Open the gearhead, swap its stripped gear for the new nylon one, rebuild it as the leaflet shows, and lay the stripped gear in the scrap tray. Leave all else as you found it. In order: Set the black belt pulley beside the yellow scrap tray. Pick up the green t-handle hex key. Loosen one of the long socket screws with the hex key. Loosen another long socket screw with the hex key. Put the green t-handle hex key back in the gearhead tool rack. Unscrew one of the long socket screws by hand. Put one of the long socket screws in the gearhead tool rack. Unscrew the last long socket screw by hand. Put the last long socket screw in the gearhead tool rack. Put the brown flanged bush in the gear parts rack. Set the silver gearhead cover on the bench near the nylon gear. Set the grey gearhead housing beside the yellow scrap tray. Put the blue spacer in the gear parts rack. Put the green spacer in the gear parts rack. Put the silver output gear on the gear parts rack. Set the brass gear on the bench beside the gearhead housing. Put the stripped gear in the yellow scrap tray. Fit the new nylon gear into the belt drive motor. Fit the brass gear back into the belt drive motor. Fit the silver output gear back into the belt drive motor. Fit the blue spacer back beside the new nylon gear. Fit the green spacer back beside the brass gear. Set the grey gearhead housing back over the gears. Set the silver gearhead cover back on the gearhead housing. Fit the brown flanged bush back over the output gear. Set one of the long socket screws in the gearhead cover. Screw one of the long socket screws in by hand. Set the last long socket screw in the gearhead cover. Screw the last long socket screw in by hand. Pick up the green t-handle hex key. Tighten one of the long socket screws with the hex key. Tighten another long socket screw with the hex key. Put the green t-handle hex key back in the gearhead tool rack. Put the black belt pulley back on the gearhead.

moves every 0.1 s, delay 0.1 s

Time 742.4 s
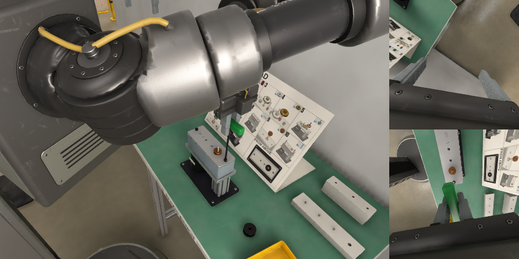C543 R523616370499600501581500558017e568523336 L458579481500600500417500556110e399505466

hold
R501500500
hold
hold
R500500500
hold
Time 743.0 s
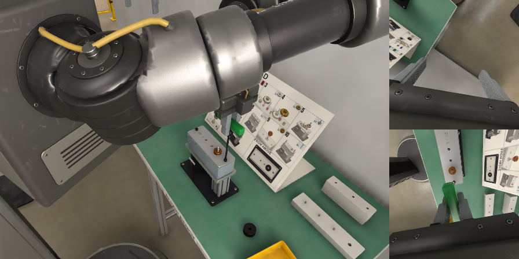C543 R523616370499600501581500558017e568523336 L458579481500600500417500556110e399505466

R500500500500500500500
hold
hold
hold
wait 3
R500501500
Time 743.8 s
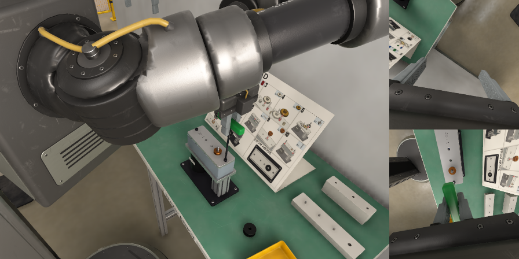C543 R523616370499600501581500558017e568523336 L458579481500600500417500556110e399505466

hold
R500502500500502500500
R500502500500505500500
R500501500500508500500
R500501500500509500500
R500501500500509500500
R500502500500509500500
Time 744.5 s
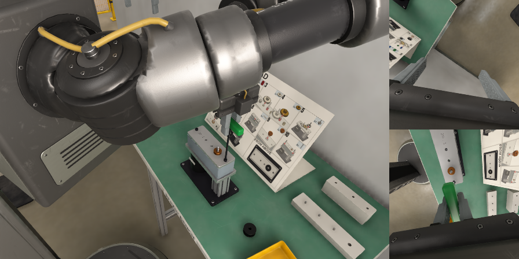C543 R523616370499600501586500551017e568523336 L458579481500600500417500556110e399505466

R500502500500509500500
R500501500500509500500
R500501500500509500500
R500501500500508500500
R500502500500508500500
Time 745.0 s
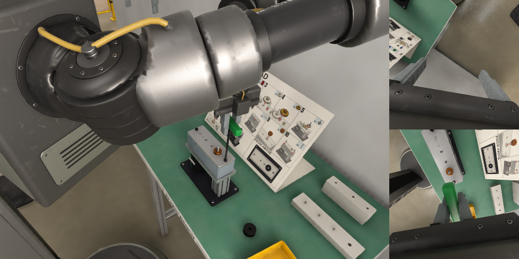C543 R523616370499600501593500537017e568523336 L458579481500600500417500556110e399505466

R500501500500509500500
R500501500500509500500
R500501500500509500500
R500502500500509500500
R500502500500509500500
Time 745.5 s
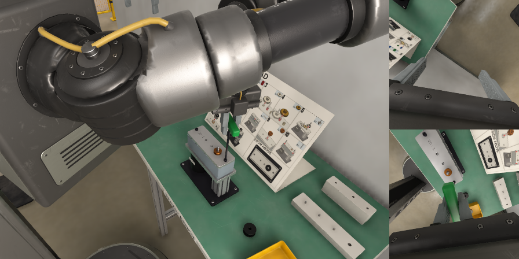C543 R523616370499600501597500523017e568523337 L458579481500600500417500556110e399505466

R500501500500509500500
R500501500500509500500
R500501500500509500500
R500502500500509500500
R500502500500509500500
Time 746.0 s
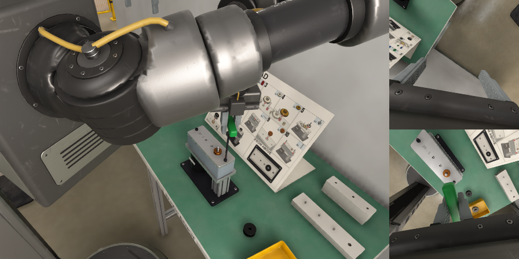C543 R523616370500600501600500507017e568523337 L458579481500600500417500556110e399505466

R500501500500509500500
R500501500500509500500
R500501500500509500500
R500501500500508500500
R500502500500508500500
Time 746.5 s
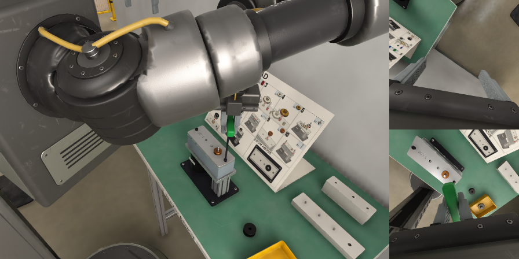C543 R523616370500600501600500492017e568523337 L458579481500600500417500556110e399505466

R500501500500509500500
R500501500500509500500
R500501500500509500500
R500502500500509500500
R500501500500509500500
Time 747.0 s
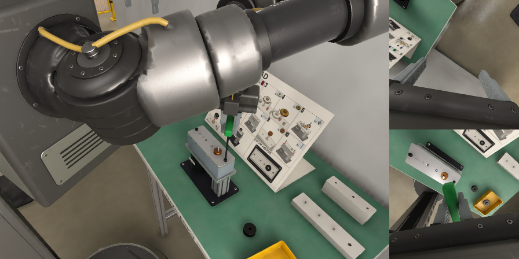C543 R523616370500600501597500477017e568523337 L458579481500600500417500556110e399505466

R500501500500509500500
R501501500500509500500
R501501500500509500500
R501502499501509500500
R501501499501509500500
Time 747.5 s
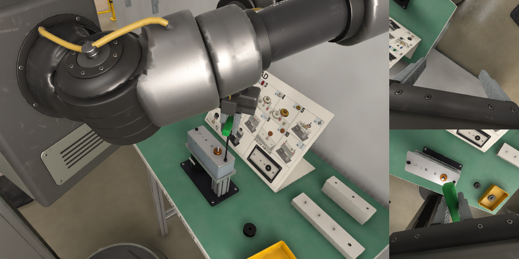C543 R523616370500600500593500462017e568523337 L458579481500600500417500556110e399505466

R501501500500509500500
R501501500500508500500
R501502500500508500500
R500502500500509499500
R500501500500509499500
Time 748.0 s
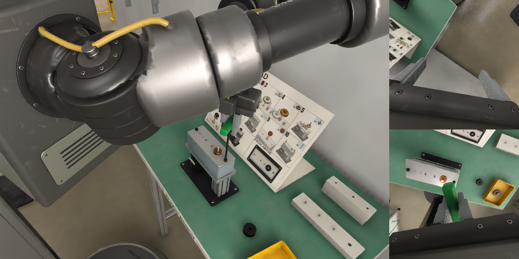C543 R523616370500600501586501449017e568523336 L458579481500600500417500556110e399505466

R501501500500509500500
R501501500500509500500
R501501500500509500500
R500502500500508499500
R500501500500509499500
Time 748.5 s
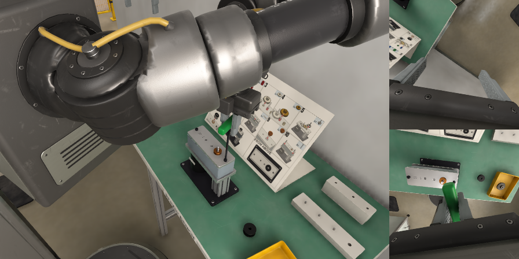C543 R523616370500600501577501436017e568523337 L458579481500600500417500556110e399505466

R500501500500509499500
R501501500500509500500
R501502500500508500500
R501502500500509500500
R501501500500509500500
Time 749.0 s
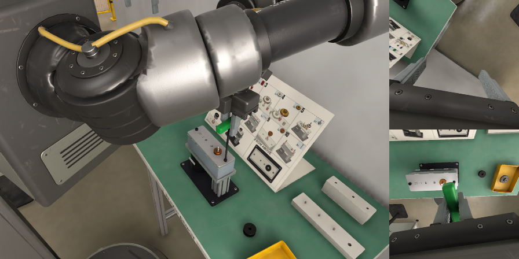C543 R523616370500600501567500425017e568523337 L458579481500600500417500556110e399505466

R501501499500509500500
R501501499500509500500
R500501499500509499500
R500501500499509499500
R500502500499509499500
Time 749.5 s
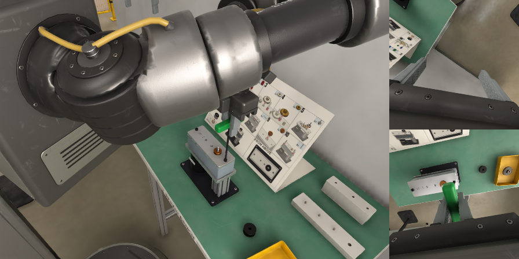C543 R523617370500600501554501416017e568523337 L458579481500600500417500556110e399505466

R501501500499508500500
R501501499500508500500
R501502499500509500500
R501502499500509500500
R501501499500509500500
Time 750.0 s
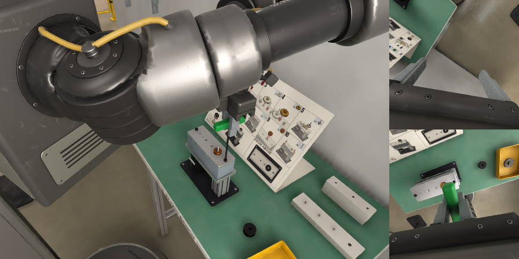C543 R523617370500600500541500409017e568523337 L458579481500600500417500556110e399505466

R500501500499509499500
R500501500499509499500
R501502500499509500500
R501502499500509500500
R501501499500509500500
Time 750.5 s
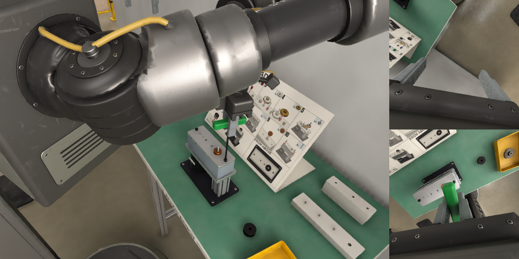C543 R523617370500600500527500404017e568523338 L458579481500600500417500556110e399505466

R500501499500508499500
R501501500499509500500
R501502500499509500500
R501501500499509500500
R500501499500508499500
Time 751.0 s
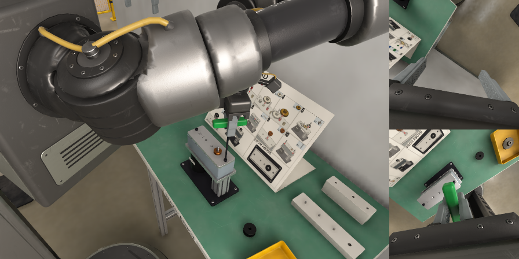C543 R523617370500600500511500401017e568523337 L458579481500600500417500556110e399505466

R500501499500509499500
R501502499500509500500
R501502500499509500500
R501501500499509500500
R500501499500509499500
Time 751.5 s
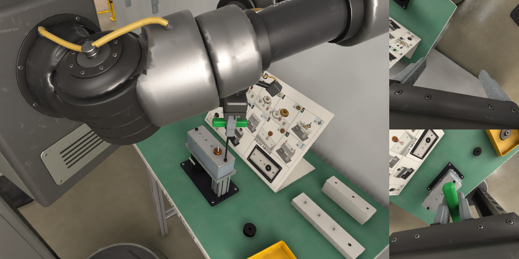C543 R523617370500600500496500400017e568523337 L458579481500600500417500556110e399505466

R500501499500509499500
R501502499500508500500
R501502500499508500500
R501501500499509500500
R501501500499509500500
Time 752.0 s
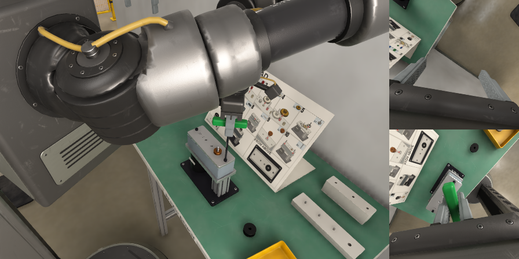C543 R523617370500600500482500402017e568523337 L458579481500600500417500556110e399505466

R501501499500509500500
R500502499500509499500
R500501499500509499500
R500501500499509499500
R501501500499509500500
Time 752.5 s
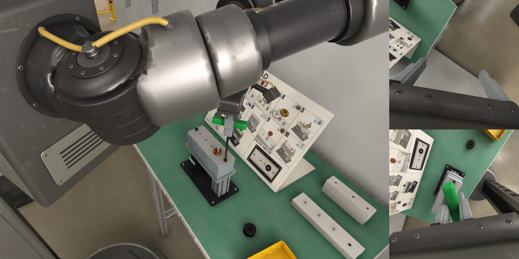C543 R523617370500600500467500406017e567523338 L458579481500600500417500556110e399505466

R501502500499509500500
R501502499500509500500
R501501499500509500500
R501501499500509500500
R501501500499508500500
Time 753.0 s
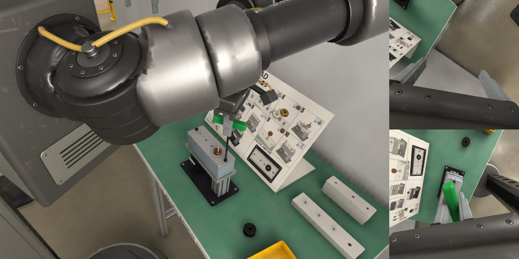C543 R523617370500600499452499412017e568523338 L458579481500600500417500556110e399505466

R500501500499508499500
R500501500499509499500
R500502499500509499500
R501501499500509500500
R501501499500509500500
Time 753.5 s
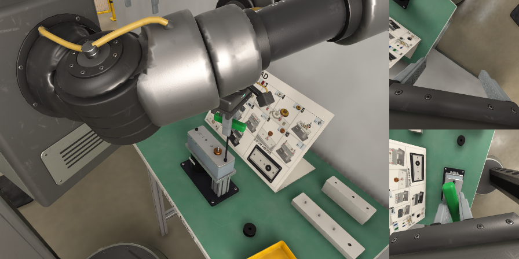C543 R523617370500600499440499420017e567523338 L458579481500600500417500556110e399505466

R501501499500509500500
R501502500499509500500
R501502500499509500500
R499501500499508499500
R500501499500508499500
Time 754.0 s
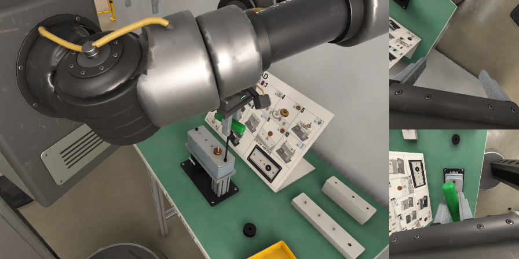C543 R523617370499600499428499431017e568524337 L458579481500600500417500556110e399505466

R501501499500509500500
R500502499500509500500
R500501498500509500500
R500501500499507500500
R501501500
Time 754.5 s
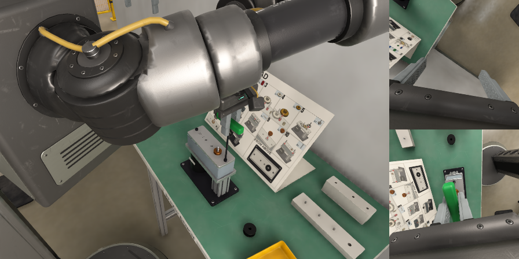C543 R523617370500600500419500442017e568523338 L458579481500600500417500556110e399505466

R500501500499501500500
R500501499
hold
R500500500500500500500
R500498500
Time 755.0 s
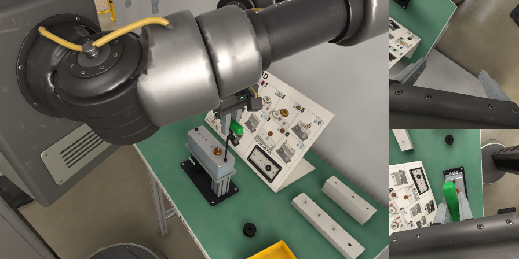C543 R523617370500600499417499445017e568524338 L458579481500600500417500556110e399505466

R500497500
R500496499
R500496499
hold
hold
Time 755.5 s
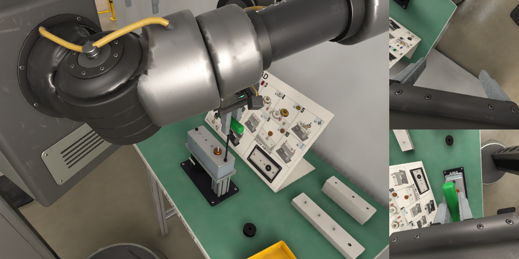C543 R523615370500600499417499445017e568523337 L458579481500600500417500556110e399505466

hold
R500500500500497500500
R499499499501482500500
R499499499501465500500e497492502
R500500500500456500500e496490503
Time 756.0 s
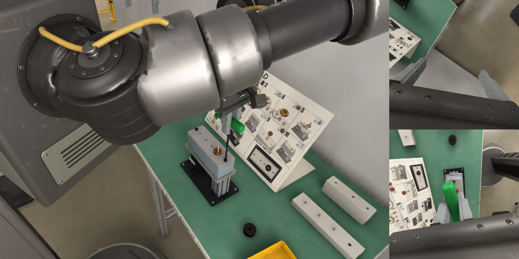C543 R523615370500600499426499432017e568523337 L458579481500600500417500556110e399505466

R500500501500453499500e497494503
R500499501500453500500e500501500
R500499501500452500500e501502499
R500500500500453500500e501502499
R500501499500453500500e501503499
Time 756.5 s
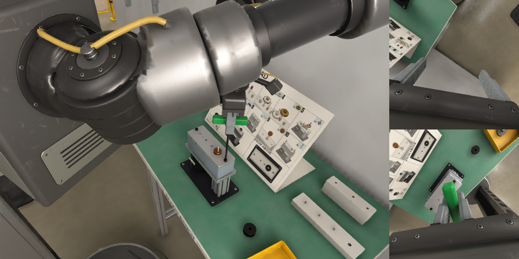C543 R523615370501600499498500400017e567520338 L458579481500600500417500556110e399505466

R500499499501453500500e502502498
R499500500500453500500e502503499
R500500500500452500500e501503498
R500500500500452500500e501503498
R500499500500453500500e499494499
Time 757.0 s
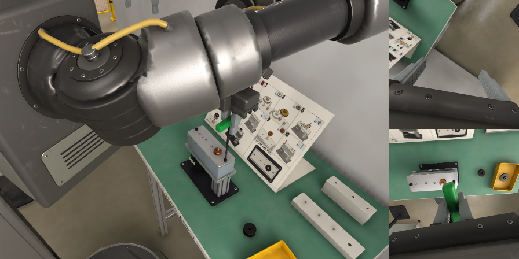C543 R523615370500600500571500430017e567522337 L458579481500600500417500556110e399505466

R499500500500453500500e498492501
R499499500500452500500e499495500
R499499500500455500500e501500498
R500500500500471500500e501501499
R500500500500488500500
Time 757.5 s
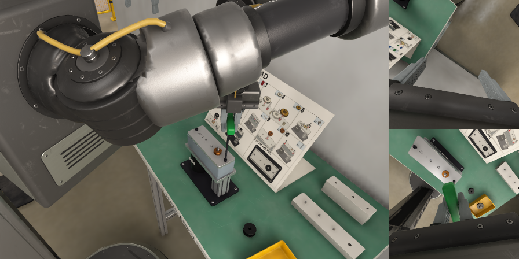C543 R523615370500600501600500500017e567520337 L458579481500600500417500556110e399505466

hold
hold
R499500499500500500500
hold
hold
hold
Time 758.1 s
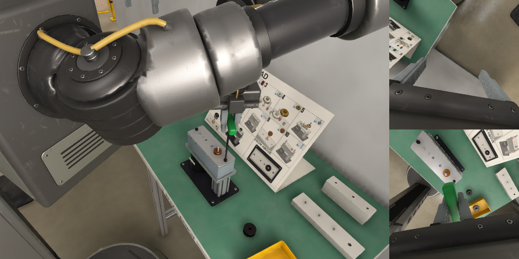C543 R523615370500600501600500506017e567521337 L458579481500600500417500556110e399505466

hold
hold
R500500501
hold
hold
R500499500
hold
hold
hold
R500500500
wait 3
R500501500
R500502500
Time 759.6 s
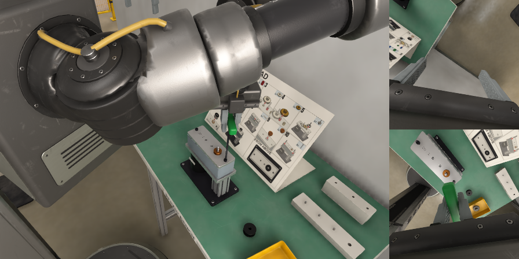C543 R523615370500600501600500506017e567521337 L458579481500600500417500556110e399505466

R500502500
R500502500
R500502500
R500502500
hold
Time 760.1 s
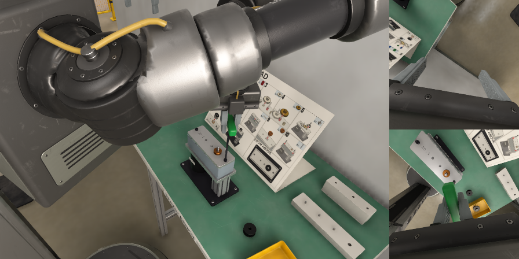C543 R523616370500600500600500506017e567521337 L458579481500600500417500556110e399505466

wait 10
R500499500
R500498500
R500496500
R499496500
R499496500
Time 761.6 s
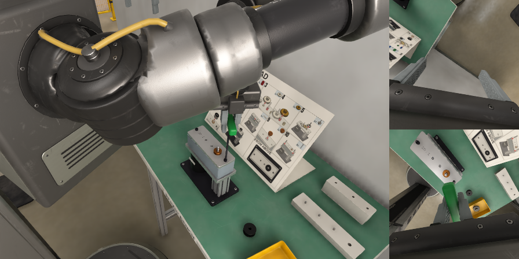C543 R523615370500600501600500506017e567521337 L458579481500600500417500556110e399505466

hold
hold
hold
R500500500500491500500
R500500500500475500500
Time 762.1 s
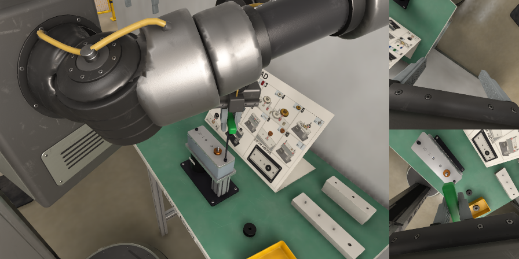C543 R523614370500600501600500506017e567520337 L458579481500600500417500556110e399505466

R500500500500463500500
R500500500500458500500e501502498
R500500500500466500500e501501498
R500500500500482500500e501500498
Re501500499
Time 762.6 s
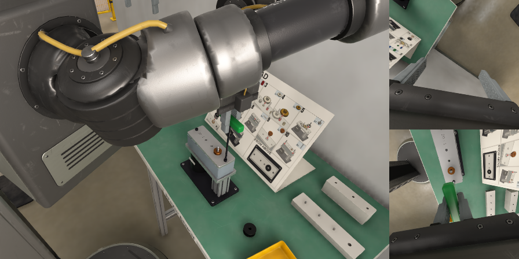C543 R523615370500600501582500557017e567521336 L458579481500600500417500556110e399505466

hold
hold
R499500499500500500500
hold
hold
R500499500
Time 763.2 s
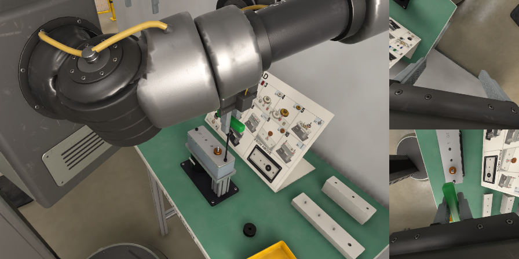C543 R523614370500600501580500560017e567522336 L458579481500600500417500556110e399505466

hold
R500500500
R500502500
hold
R500502500
R500502500
R500502500
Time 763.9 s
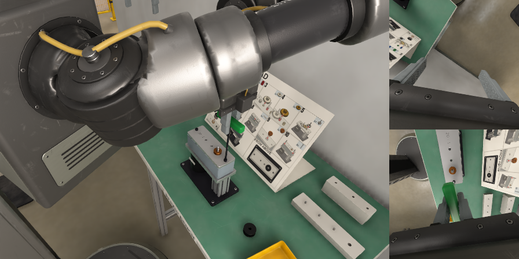C543 R523615370500600500580500560017e567522336 L458579481500600500417500556110e399505466

R500502500
R500502500
R500502500
R500502500
R500502500
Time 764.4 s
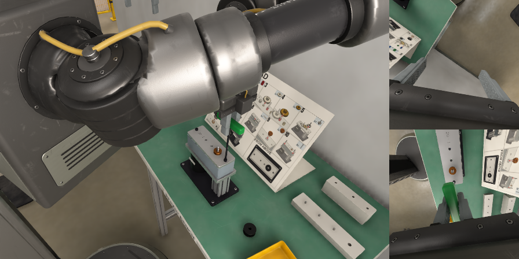C543 R523616370500600500580500560017e568523337 L458579481500600500417500556110e399505466

R500502500
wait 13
R500501500
hold
R500502500
hold
hold
hold
hold
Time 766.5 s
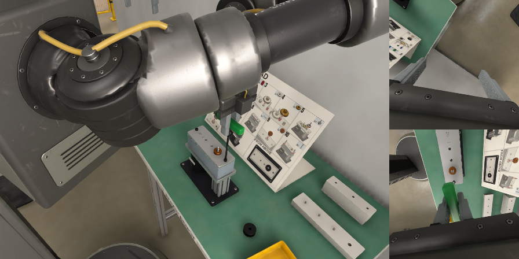C543 R523617370500600500580500560017e568523337 L458579481500600500417500556110e399505466

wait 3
R500503500
hold
R500503500500504500500
R501503500500511501500
R501503500500517501500
R500504499501520500500
R500503499501520500500
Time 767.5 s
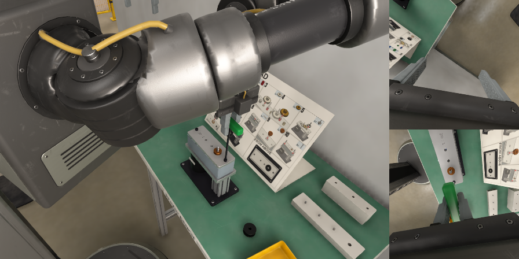C543 R523617370499600500588500547017e568523337 L458579481500600500417500556110e399505466

R500503500500520500500
R500503500500520500500
R500504500500520500500
R500503500500519500500
R501503500500520501500
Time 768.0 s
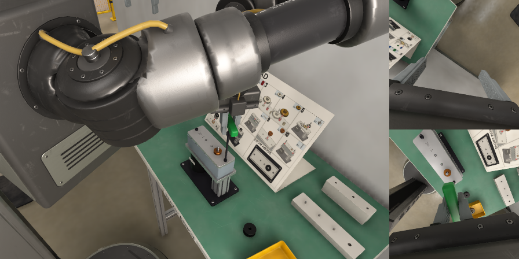C543 R523617370500600501599500515017e568523337 L458579481500600500417500556110e399505466

R501503500500520501500
R500504500500520500500
R500504500500520500500
R500503500500520500500
R500503500500520500500
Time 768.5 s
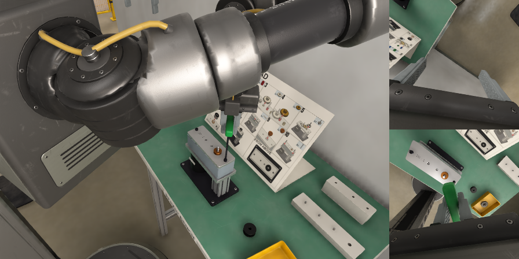C543 R523617370500600500598500481017e567523337 L458579481500600500417500556110e399505466

R500503500500520500500
R500503499501520500500
R500503499501520500500
R500504500500520500500
R501503499500520501500
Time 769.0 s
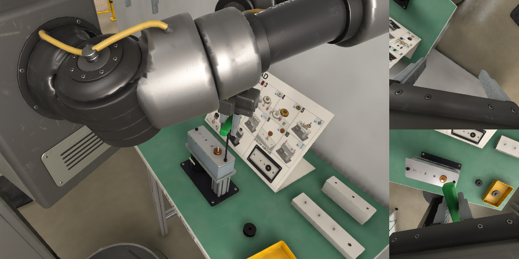C543 R523617370501600501586500449017e567523338 L458579481500600500417500556110e399505466

R501503499500520501500
R500504499500520500500
R500504499500520500500
R500503499500519500500
R500503499500520500500
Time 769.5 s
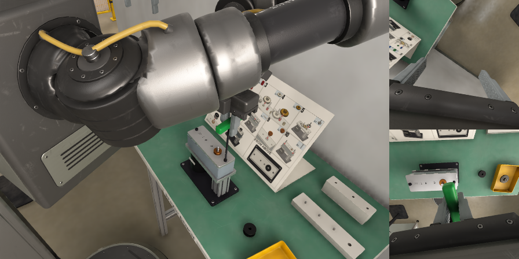C543 R523617370501600501564500424017e567524338 L458579481500600500417500556110e399505466

R500503500499520500500
R501504500499520501500
R501504499500520501500
R500503499500520500500
R500503499500520500500
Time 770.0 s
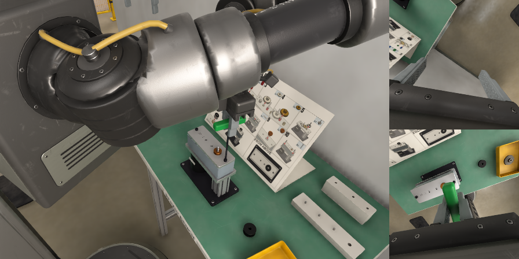C543 R523617370501600500535500406017e568524337 L458579481500600500417500556110e399505466

R500503499500519500500
R500504499500520500500
R500504500499520500500
R500503500499520500500
R500503499500520500500
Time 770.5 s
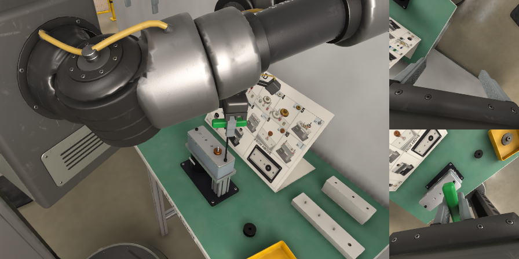C543 R523617370501600500502500400017e567524338 L458579481500600500417500556110e399505466

R501503499500520501500
R501504499500520501500
R500504499500520500500
R500503499500520500500
R500503500499520500500
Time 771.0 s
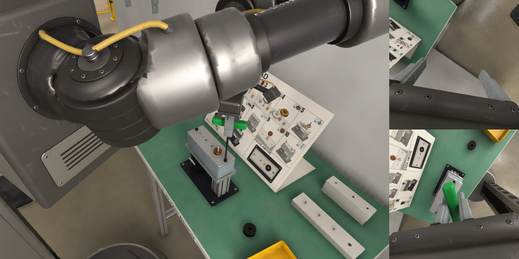C543 R523617370501600500469500405017e567524338 L458579481500600500417500556110e399505466

R500504500499520500500
R500504499500520500500
R500503500500520500500
R501503499500520501500
R501503499500520501500
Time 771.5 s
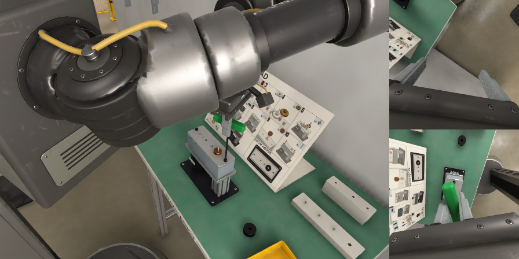C543 R523617370501600499439500421017e567524338 L458579481500600500417500556110e399505466

R500504499500520500500
R500504499500520500500
R500503499500520500500
R500503500499520500500
R500504500499520500500
